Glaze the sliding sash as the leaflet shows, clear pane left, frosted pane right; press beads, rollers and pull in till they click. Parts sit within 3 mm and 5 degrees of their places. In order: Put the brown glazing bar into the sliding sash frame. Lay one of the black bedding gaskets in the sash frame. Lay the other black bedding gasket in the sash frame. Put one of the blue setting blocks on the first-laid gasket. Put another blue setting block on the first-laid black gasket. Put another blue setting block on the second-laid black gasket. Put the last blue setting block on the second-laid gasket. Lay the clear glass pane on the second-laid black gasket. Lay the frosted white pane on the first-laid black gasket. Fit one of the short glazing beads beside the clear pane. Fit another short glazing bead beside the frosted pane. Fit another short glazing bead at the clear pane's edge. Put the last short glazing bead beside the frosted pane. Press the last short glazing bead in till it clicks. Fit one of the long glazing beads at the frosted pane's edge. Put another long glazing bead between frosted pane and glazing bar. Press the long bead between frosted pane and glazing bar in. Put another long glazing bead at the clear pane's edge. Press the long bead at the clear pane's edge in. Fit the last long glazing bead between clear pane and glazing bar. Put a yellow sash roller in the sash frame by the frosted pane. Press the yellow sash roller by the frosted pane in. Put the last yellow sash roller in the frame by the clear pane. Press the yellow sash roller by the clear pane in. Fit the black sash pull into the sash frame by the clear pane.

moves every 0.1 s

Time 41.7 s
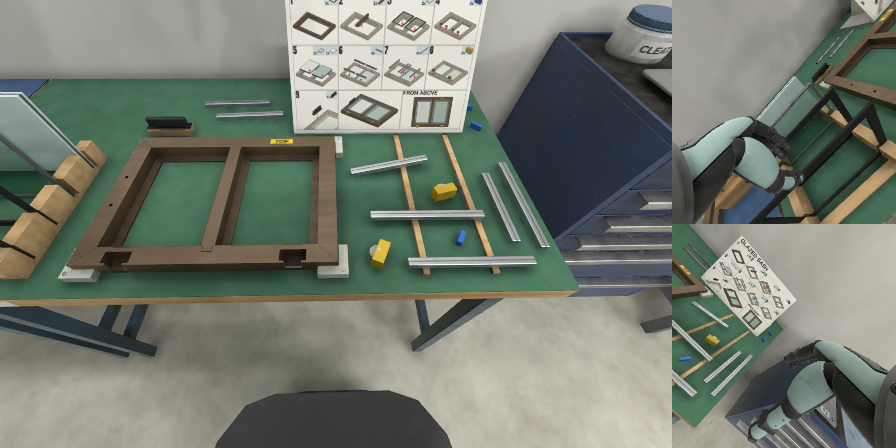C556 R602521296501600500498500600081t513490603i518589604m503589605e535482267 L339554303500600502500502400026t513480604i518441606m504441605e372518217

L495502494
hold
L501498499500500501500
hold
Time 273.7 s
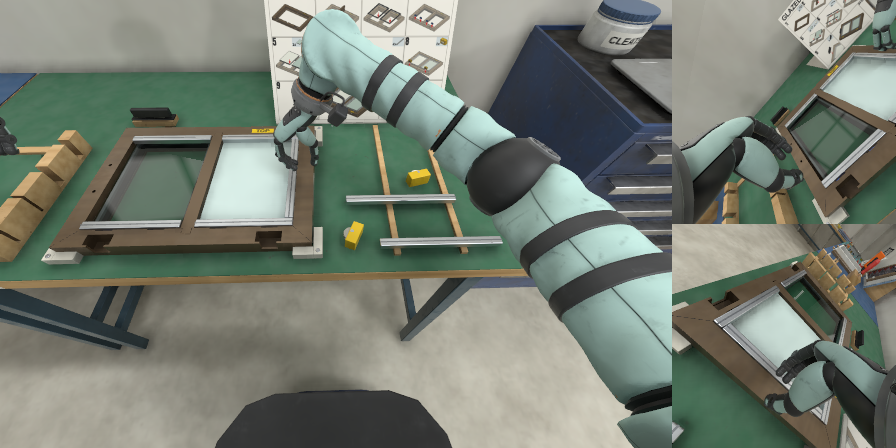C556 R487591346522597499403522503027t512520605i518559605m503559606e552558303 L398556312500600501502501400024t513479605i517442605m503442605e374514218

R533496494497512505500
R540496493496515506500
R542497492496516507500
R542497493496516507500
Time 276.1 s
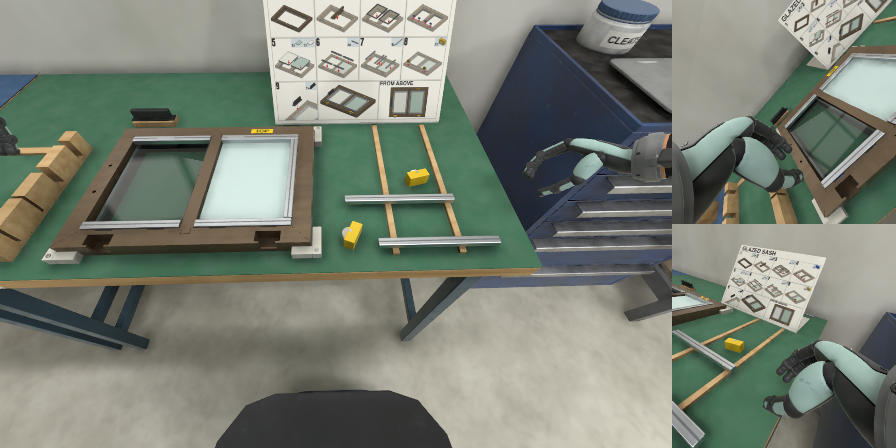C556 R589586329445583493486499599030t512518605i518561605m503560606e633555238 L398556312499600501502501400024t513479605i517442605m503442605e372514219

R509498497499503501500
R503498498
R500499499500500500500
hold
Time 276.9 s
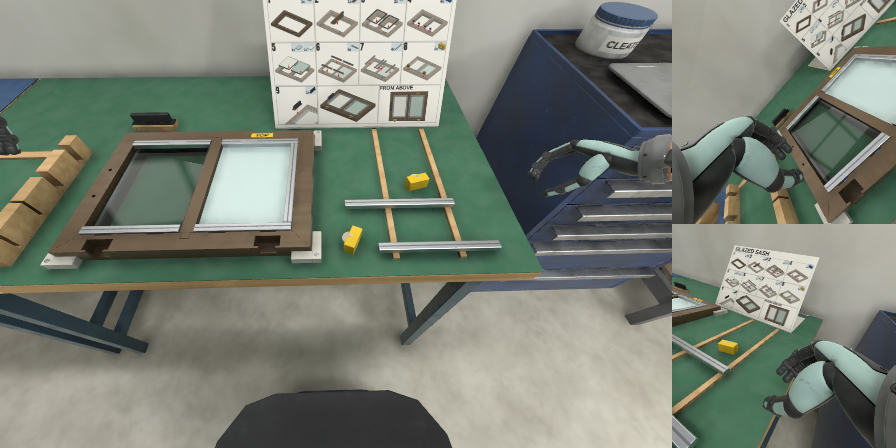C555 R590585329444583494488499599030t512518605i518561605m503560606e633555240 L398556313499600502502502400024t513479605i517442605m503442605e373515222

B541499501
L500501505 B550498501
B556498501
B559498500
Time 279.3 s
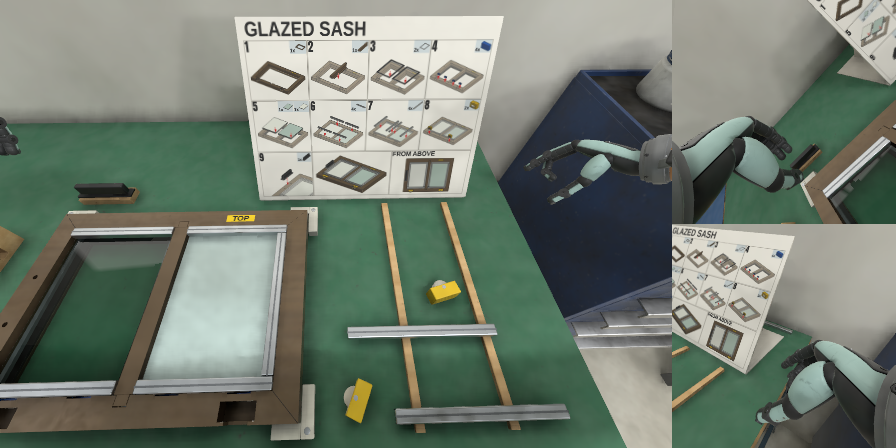C556 R590586328444583493488500599048t513500605i515581606m504539581e633554237 L398556312499600502502502400024t513479605i517442605m503442605e373514218

hold
Rm500499491
Rm500500496
hold
R499500504501501501500t500510501i499495501
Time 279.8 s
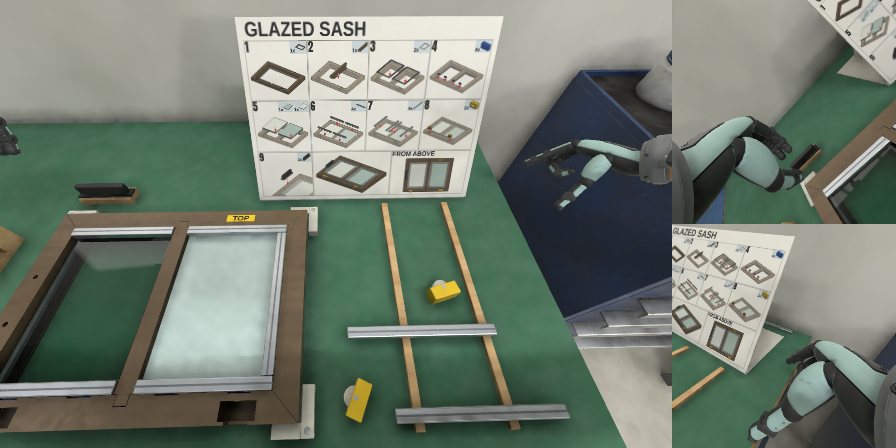C556 R590586328444583493488500599061t512490603i513589604m505537563e633554237 L398556312499600502502502400024t513479605i517442605m503442605e373514219

R497501514501503503500t500516501i499489501
R495504527502505506500t500515501i500489501
R493506540504508509500t500513500i500487500
R491507547505510511500t500513500i500487500
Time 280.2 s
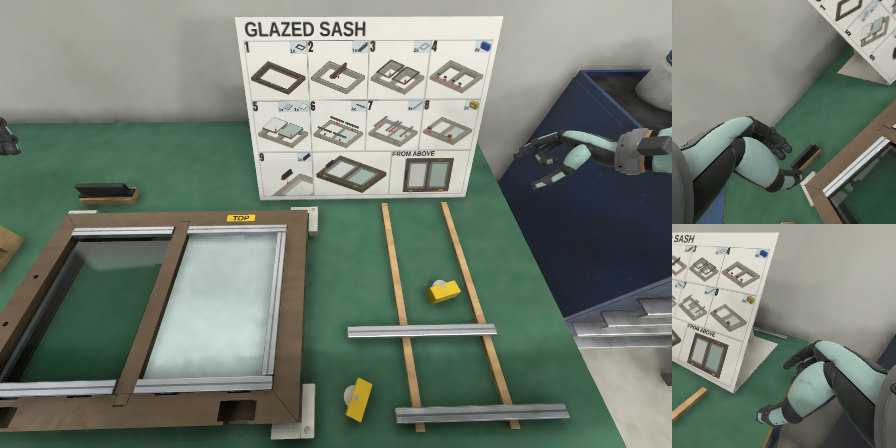C556 R588588341437577500495496600038t513506604i513576605m505537562e631562246 L398556312499600502502502400024t513479605i517442605m503442605e373514219

R490506549505510511500t500512500i500487500
R490506549505510510500t500505500i500489500
R491507549504510509500t500502500i500495500
R491507546504508508500t500501500i500496500
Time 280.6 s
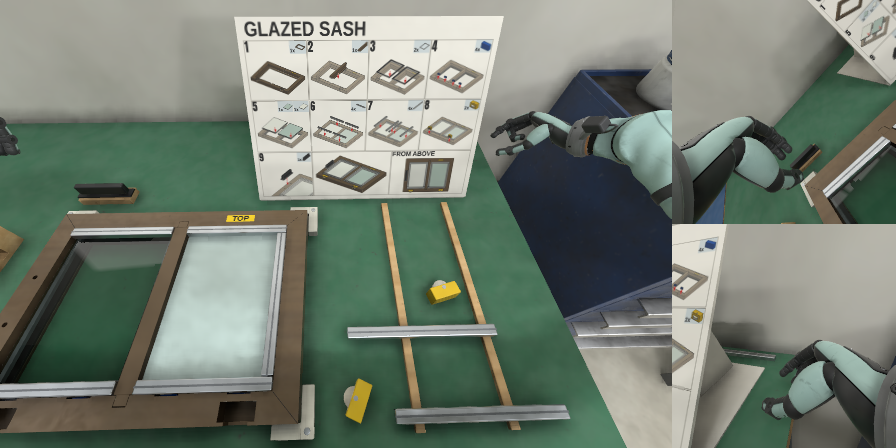C556 R584591360427567512508491599022t512515604i512563605m505537562e621574261 L398556312499600502502502400024t513479605i517442605m503442605e373514218

R491507542503506505500t500503500
R491507539502504502500i501496500
R492507539t500501500i500499500
R491507537t500501500
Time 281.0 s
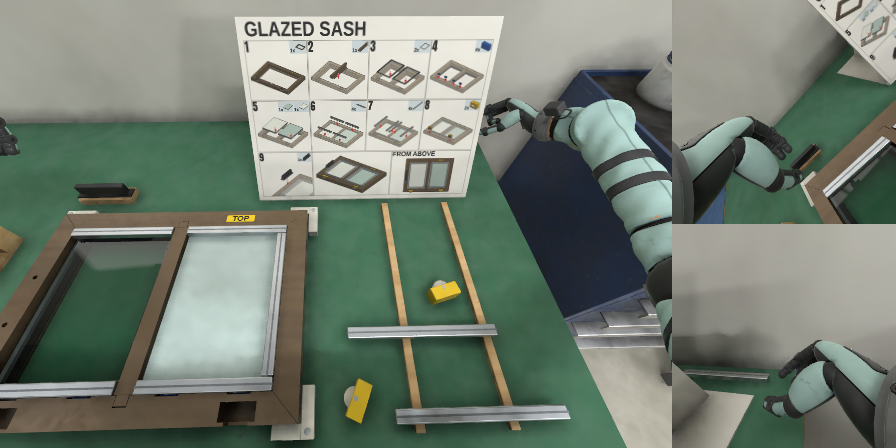C556 R580595382423561519515489598018t513518605i513559605m505536562e607577278 L398556312499600502502502400024t513479605i517442605m503442605e373514218

R488506531
R486505521i500501500
R486503510
R489501503
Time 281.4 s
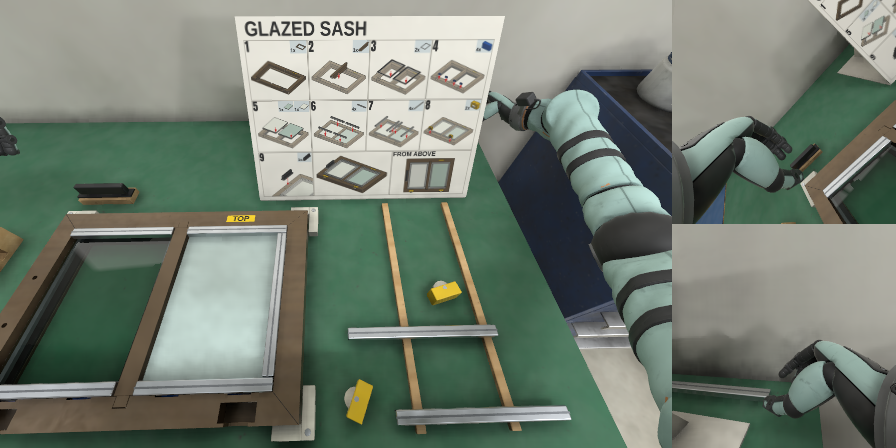C556 R575597391423562519515489598018t513518605i513560605m505536562e595574288 L398556312499600502502502400024t513479605i517442605m503442605e373514218

hold
hold
hold
hold
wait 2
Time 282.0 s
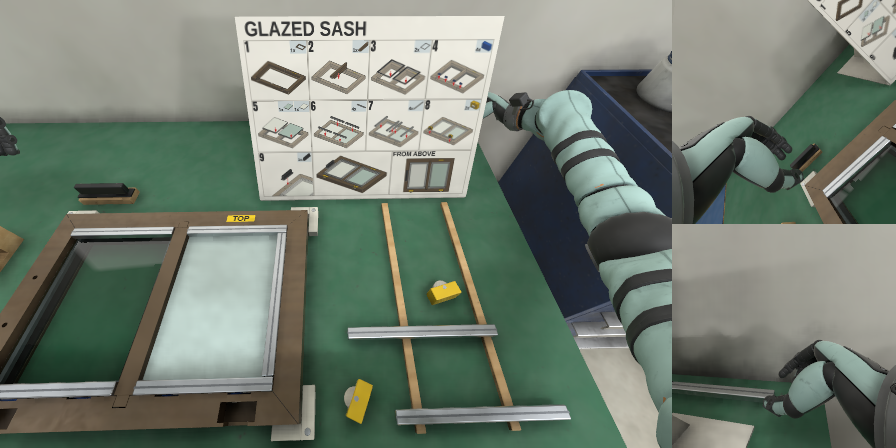C556 R573598392424562520516489598018t513518605i513561605m505536562e595574289 L398556312499600502502502400024t513479605i517442605m503442605e373514218

R499498498
hold
hold
hold
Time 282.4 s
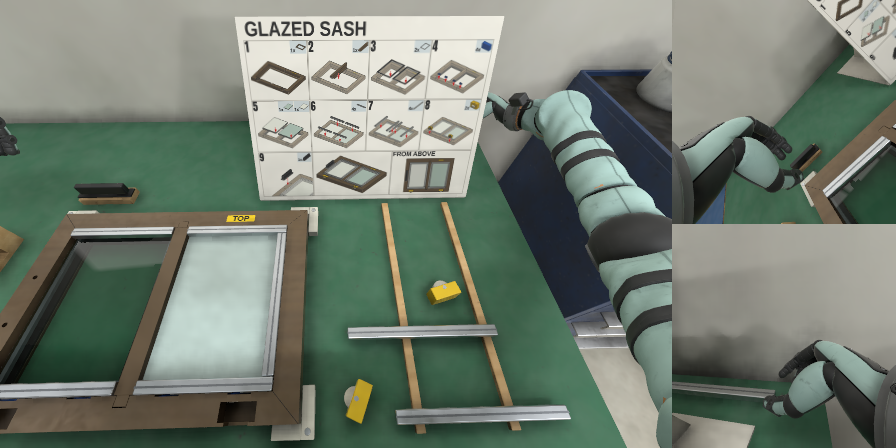C556 R573598392424562520516489598018t513518605i513561605m505536562e595574288 L398556312499600502502502400024t513479605i517442605m503442605e373514218

R492501501499499500500t500502500i500498500
R484505503t501508499i501493499m500500499
R483508503499499500500t500503500i500498500m499500500
R486508503499498500500t500499500m500500501
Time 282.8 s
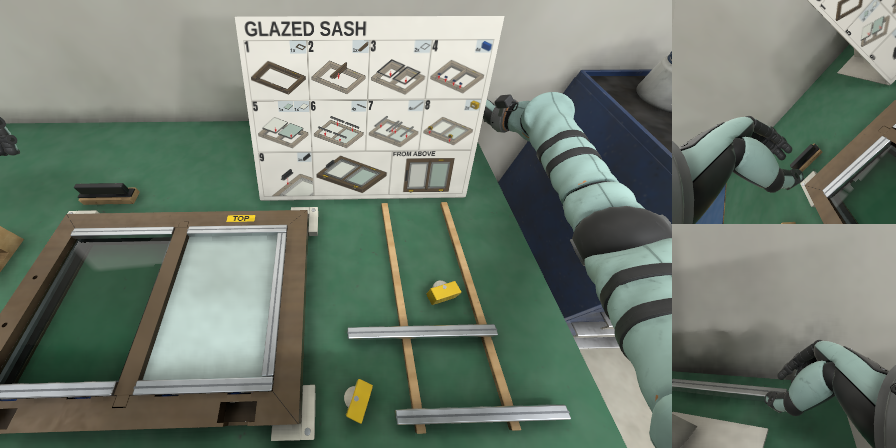C556 R567601394424562517514490599012t513522604i513557605m505536562e591574291 L398556312499600502502502400024t513479605i517442605m503442605e373514218

R489509501m500500501
R493508499t500502500i500498500
R498505498t500509500i500492500
R500501497t500503500i500497500
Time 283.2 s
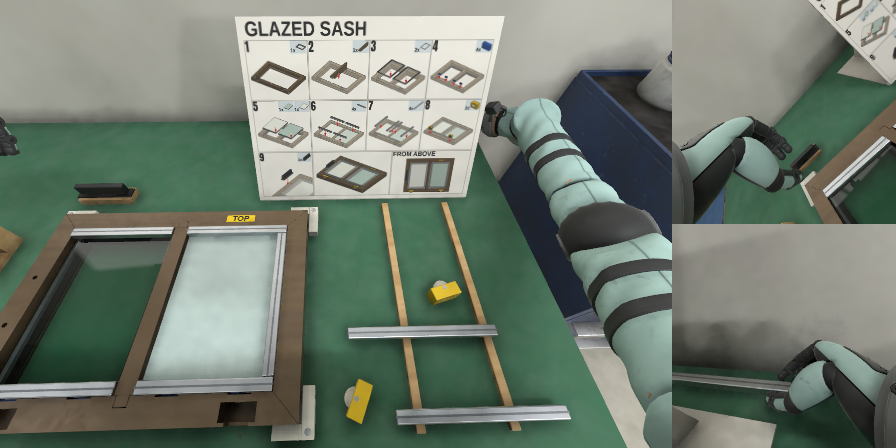C556 R565604395423562516513490599008t513525605i513554605m505536563e586574293 L398556312499600502502502400024t513479605i517442605m503442605e373514218

R500499497t501513496i502488496m500500498
Rt500503500i500497500m500500499
R500498498t499500500i499500500
Rt501511496i501489496m500500499
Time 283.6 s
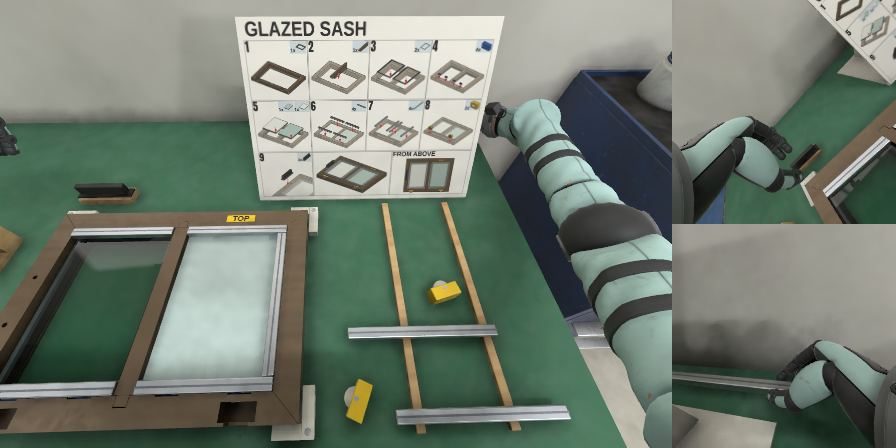C556 R565605395423562516513490599006t513526604i513553605m505536562e587574293 L398556312499600502502502400024t513479605i517442605m503442605e373514218

R501495498t503523490i504477489m500500497
R502491498t504528486i506472485
R502490497i505474486m500500497
R502491497t503527487i505473486m500500497
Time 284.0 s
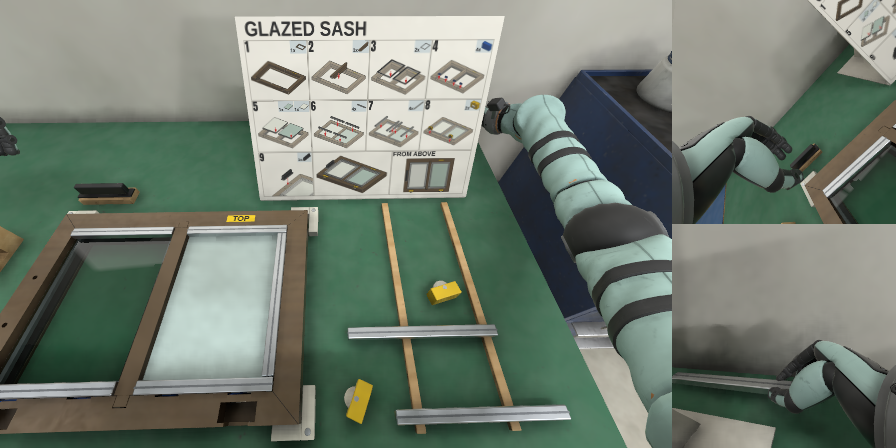C556 R565602394424562516513491599002t513529603i513551604m505537558e588574292 L398556312499600502502502400024t513479605i517442605m503442605e373514218

R501493498
Rm500500497
hold
R500498498
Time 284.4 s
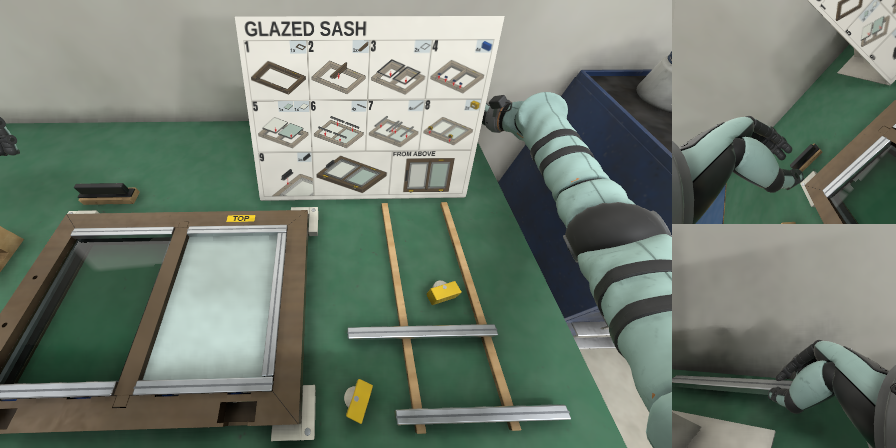C556 R566601394424562516513491599003t512529603i514551604m505537555e588574292 L398556312499600502502502400024t513479605i517442605m503442605e373514218

R502498498m500500498
R511497496500502500500
R520496493500504499500
R529494491500506499500
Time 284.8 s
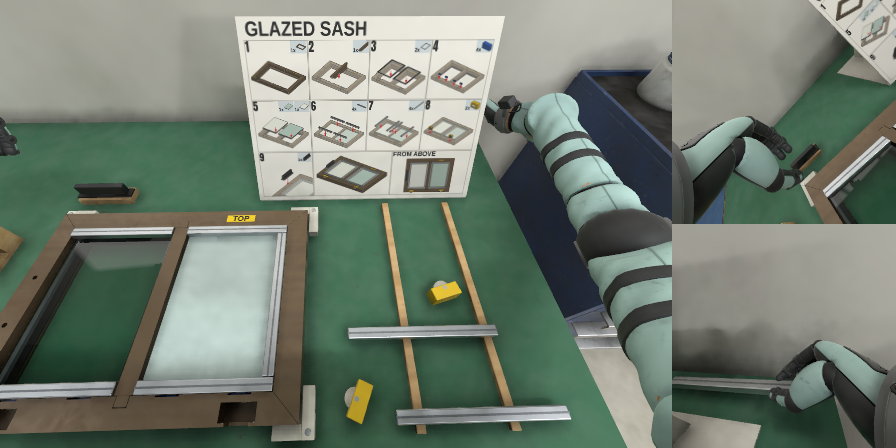C556 R570601393425563519516491598003t512529603i514551604m505537554e592574290 L398556312499600502502502400024t513479605i517442605m503442605e373514218

R534495489500507498500t505527487m500501499
R533496485499510498500
R530497482498512497500e535499473
R527496479498514496500e538492470
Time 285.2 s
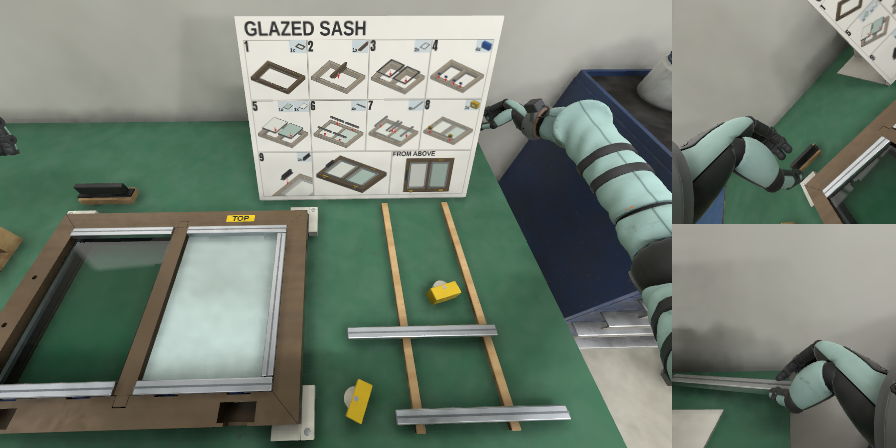C556 R586599387432567530533491594003t513529603i514551604m505538553e605575280 L398556312499600502502502400024t513479605i517442605m503442605e373514218

R525496475498516495500e536488469
R523497474498517495500
R519498474498516496500
R513498474497516497500
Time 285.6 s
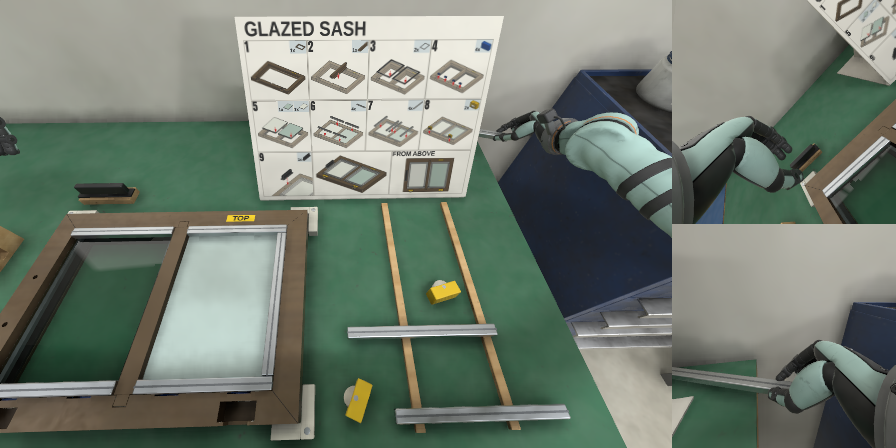C556 R596599376447573544555491583003t513529603i514551604m505538553e620569267 L398556312499600502502502400024t513479605i517442605m503442605e373514218

R508498475496517497500
R506497477497517496500
R504496478497516496500
R503496481497514497500
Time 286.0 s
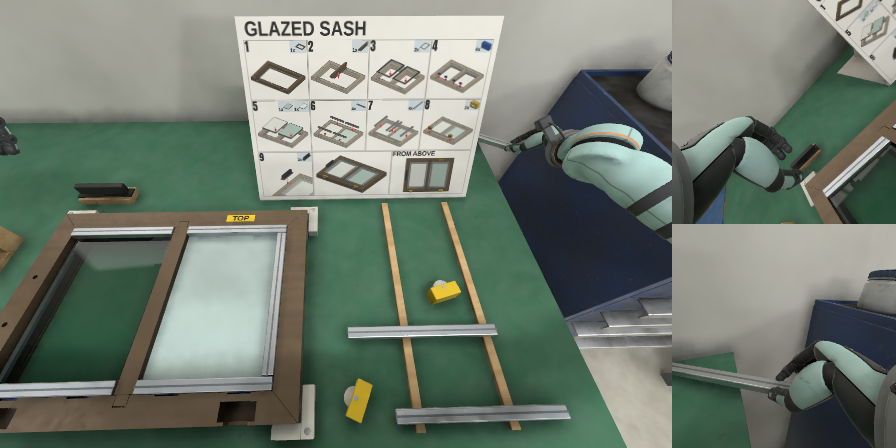C556 R598599368461577551572491569003t513529604i514551604m505538553e624569259 L398556312499600502502502400024t513479605i517442605m503442605e373514218

R502497487498510498500
R501498493499505499500
hold
hold
hold
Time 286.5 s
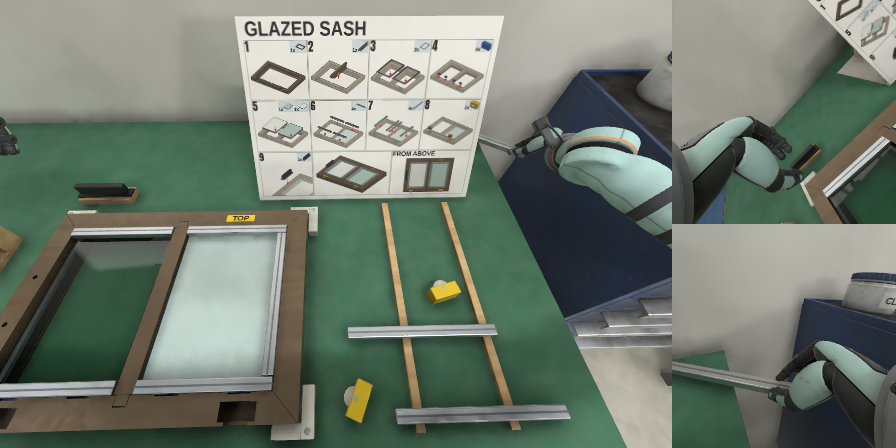C556 R599598364467578553578490562003t513529603i514551604m505538553e625570257 L398556312499600502502502400024t513479605i517442605m503442605e373514218

hold
hold
R500499500
hold
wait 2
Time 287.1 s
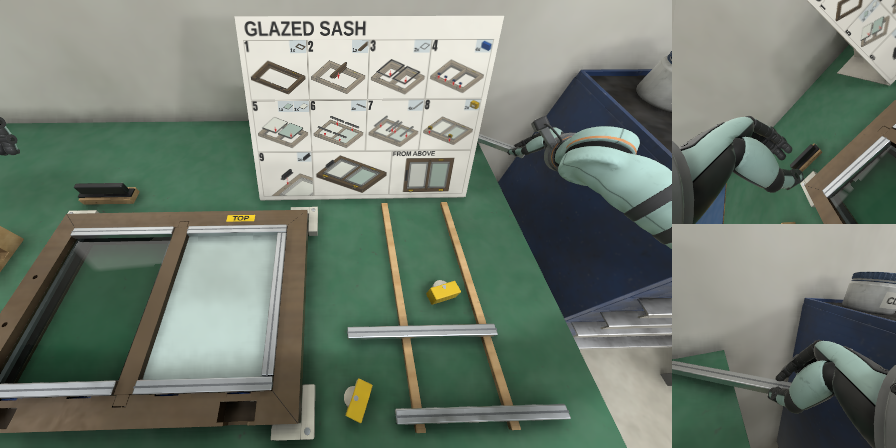C556 R599599365467578553578490562003t513529603i514551604m505538553e624570258 L398556312499600502502502400024t513479605i517442605m503442605e373514218

R495499492499506500500
R491499483498512499500
R489500475498515499500
R488502470498517499500
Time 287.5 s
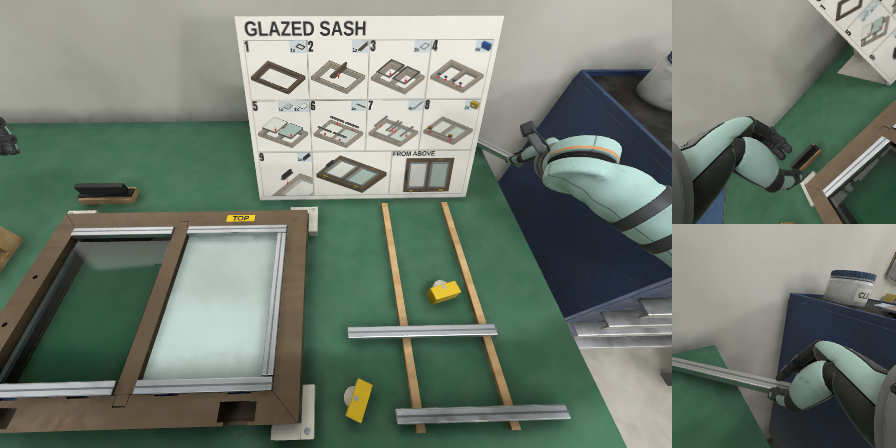C556 R595599357478580556588491548003t513529604i514551604m505538553e624573257 L398556312499600502502502400024t513479605i517442605m503442605e373514218

R487503467498516499500
R487503465498513499500
R490503467499509499500e492527491
R494504470499506499500e488535486
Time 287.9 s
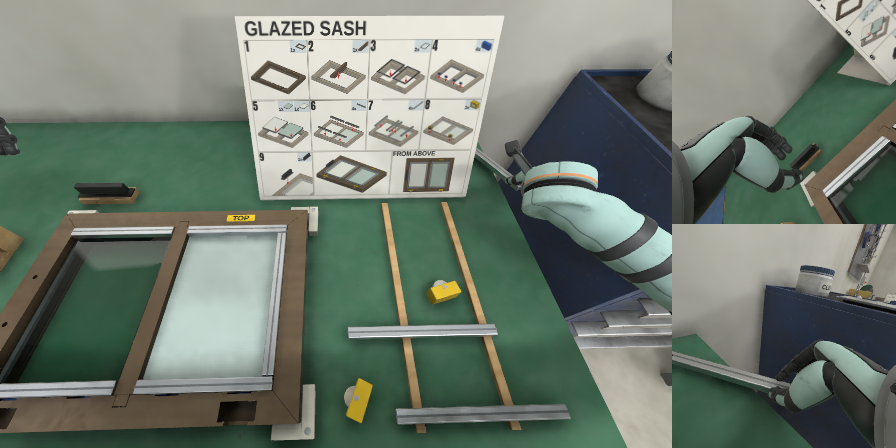C556 R590601343488581558594491532003t513528604i514550604m505538553e622581254 L398556312499600502502502400024t513479605i517442605m503442605e373514218

R497504471499504499500t505527487e490530483
R500504473e494523481
R500505479e495517483
R500504486t503521491i503480491e495513488
